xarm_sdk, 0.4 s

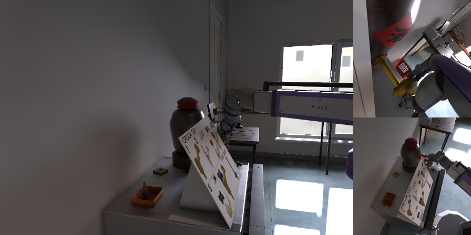R 489 -461 1018, 0 0 -100, 18 -98 0, 33, tips 14 22 123, 24 70 124, 6 70 123, -8 28 66, -17 31 57. Base. Camera 594 729 1324, 10 -98 -16, -99 -10 -2
arm.set_servo_cartesian([489.4, -461.1, 1017.7, -179.9, -0.1, 10.5])
arm.set_gripper_position(306)
arm.move_thumb(13.7, 21.6, 122.6)
arm.move_index(24.3, 70.4, 123.6)
arm.move_middle(6.2, 69.7, 122.9)
arm.move_ring(-7.8, 28.1, 66.2)
arm.move_little(-16.9, 30.5, 56.9)
base.move(0.0, 0.0, 0.0)

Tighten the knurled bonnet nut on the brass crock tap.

arm.set_servo_cartesian([490.8, -460.6, 1017.5, -179.4, 0.1, 51.1])
arm.set_gripper_position(418)
arm.move_thumb(14.4, 16.3, 121.6)
arm.move_index(23.4, 78.2, 122.6)
arm.move_middle(6.1, 78.6, 122.0)
arm.move_ring(-7.8, 28.1, 69.3)
arm.move_little(-16.8, 31.5, 61.9)
base.move(0.1, 0.0, 0.0)
